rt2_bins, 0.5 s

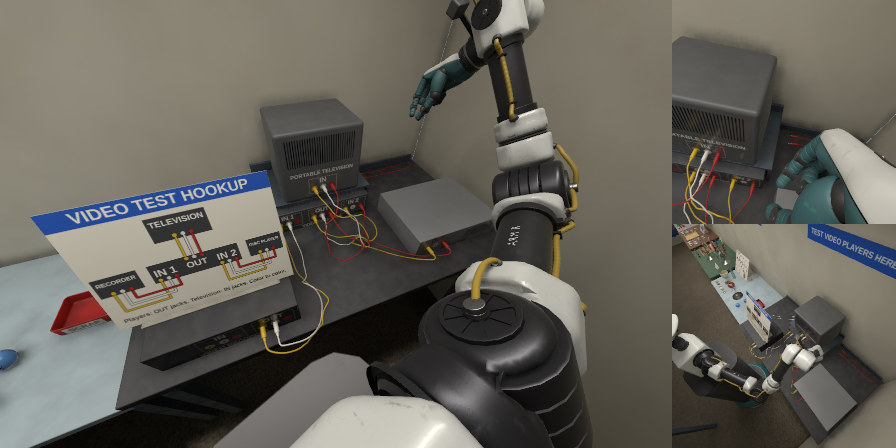R 411 -596 449, 8 41 -91, 88 -46 -13, 8, tips 15 31 124, 16 64 126, 7 43 74, -10 40 66, -22 39 59. Base. Head -38 45. Camera 66 -57 669, 53 -43 -73, -62 -79 1

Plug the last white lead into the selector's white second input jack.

0 127 129 128 128 128 128 234 128 128 128 128 128 128 128 128 128 128 128 128 128 128 128 128 126 134 128 128
